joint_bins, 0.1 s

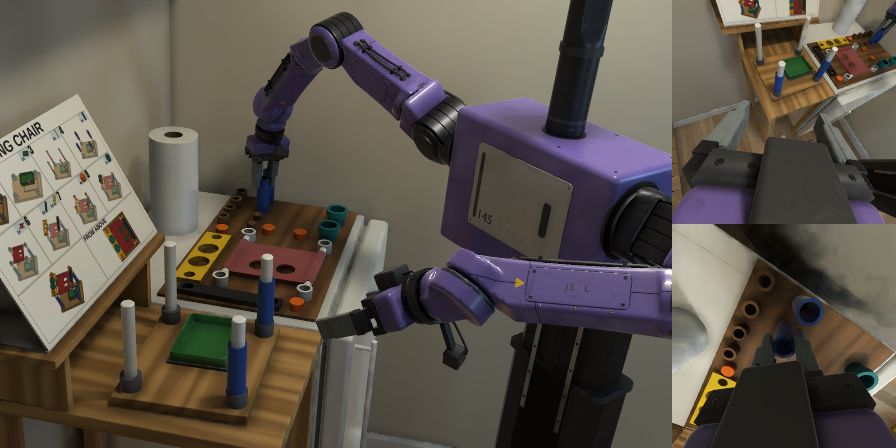R joints 150 58 -73 75 33 -42 7, 125 -801 940, -1 -17 -99, -100 5 0, 30. L joints 118 57 60 120 -39 -33 -31, 474 45 1139, 20 -79 -57, -97 -24 0, 94. Torso joints 835. Base. Camera 1059 785 1735, -53 -72 -44, -82 56 7

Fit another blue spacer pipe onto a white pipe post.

129 127 127 129 128 127 128 4 128 128 128 128 128 128 128 255 128 128 128 128
